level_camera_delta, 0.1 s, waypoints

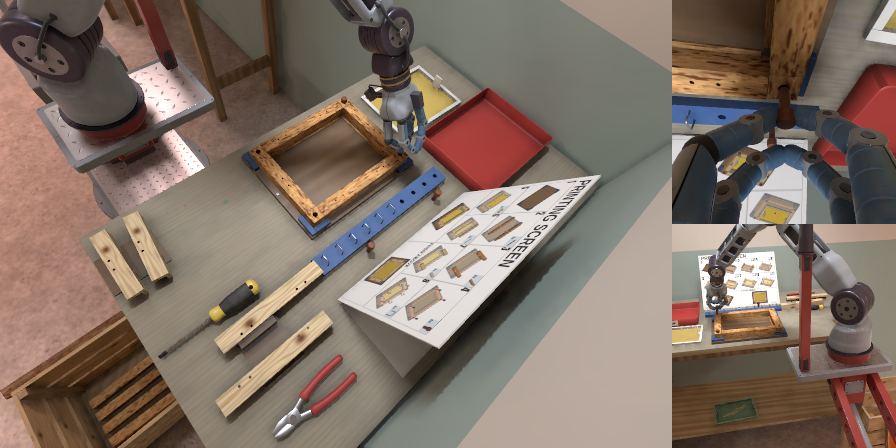R 230 597 494, 41 86 -31, 63 -2 77, 9, tips 18 -11 146, 18 14 146, -18 5 145, -18 -5 145. Base. Camera 1505, 9 90 43, 100 -10 0

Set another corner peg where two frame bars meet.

R500506500500500500491t500524487i500463477m500467477r500533477 B500500500
